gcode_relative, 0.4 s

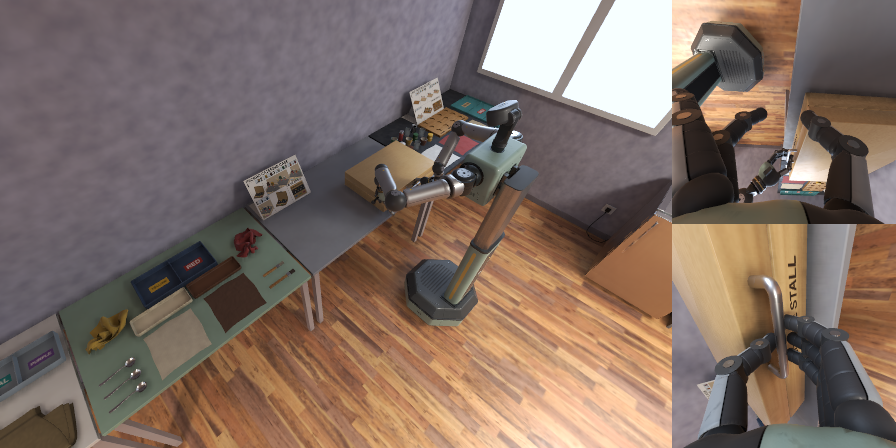R 491 -81 98, 69 0 -72, -72 1 -69, 8, tips 0 -15 146, 23 6 146, 0 11 148, -23 6 146. L 448 325 234, 0 -24 -97, 100 -1 0, 39, tips 0 29 145, 23 -99 132, 0 -27 147, -23 -103 129. Base. Camera -358 1442 1618, 48 -43 -76, -67 -74 -1

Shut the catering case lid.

T1 G91 G1 X-17.0 Y0.1 Z28.5 A0.0 B0.0 C0.0 S10.9
T1 M100 (thumb) 0.0 -6.8 0.2
T1 M100 (index) 0.0 9.4 0.3
T1 M100 (middle) 0.0 3.9 -0.7
T1 M100 (ring) 0.0 10.6 0.6
T2 G91 G1 X-0.8 Y0.0 Z0.3 A0.0 B0.0 C0.0 S45.2
T2 M100 (thumb) 0.0 2.5 0.1
T2 M100 (middle) 0.0 -1.1 0.1
